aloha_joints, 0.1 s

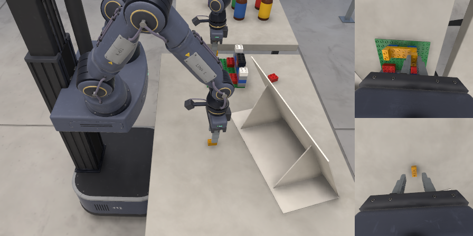R joints -3 33 -13 110 -22 36 3, 431 -256 60, 0 0 -100, -12 99 0, 41. L joints -4 36 2 105 -30 46 27, 455 176 88, 0 0 -100, 2 100 0, 14. Torso joints 456. Base. Camera 328 -894 851, -2 67 -75, 100 3 0
[-0.074, 0.621, 0.032, 1.830, -0.521, 0.801, 0.466, 0.13, -0.050, 0.584, -0.220, 1.921, -0.388, 0.635, 0.056, 0.38, 0.456, 0.000, 0.000, 0.000]

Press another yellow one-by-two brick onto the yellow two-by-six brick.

[-0.074, 0.640, 0.019, 1.835, -0.526, 0.773, 0.490, 0.00, -0.050, 0.584, -0.220, 1.921, -0.387, 0.635, 0.056, 0.38, 0.456, 0.000, 0.000, 0.000]
